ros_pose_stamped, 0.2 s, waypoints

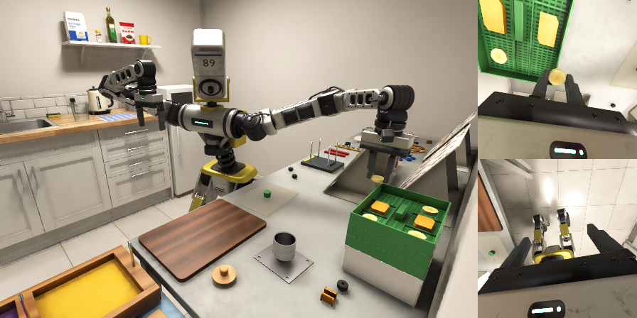R 281 -111 262, 0 0 -100, 0 -100 0, 110. L 174 685 202, 0 -1 -100, -18 -98 1, 31. Base. Camera 915 715 486, -78 -51 -35, -55 84 0
right_pose: {position: {x: 0.2810, y: -0.1108, z: 0.2617}, orientation: {x: -1.000, y: 0.000, z: 0.000, w: 0.001}}
right_gripper: {position: 0.1100}
left_pose: {position: {x: 0.1742, y: 0.6849, z: 0.2022}, orientation: {x: 0.996, y: -0.093, z: 0.001, w: 0.004}}
left_gripper: {position: 0.0315}
base: {forward: 0.0000, left: 0.0000, turn_left: 0.000}

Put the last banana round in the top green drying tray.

left_pose: {position: {x: 0.1753, y: 0.7058, z: 0.1992}, orientation: {x: 0.996, y: -0.093, z: 0.000, w: 0.000}}
left_gripper: {position: 0.0257}
base: {forward: 0.0002, left: 0.0000, turn_left: 0.000}
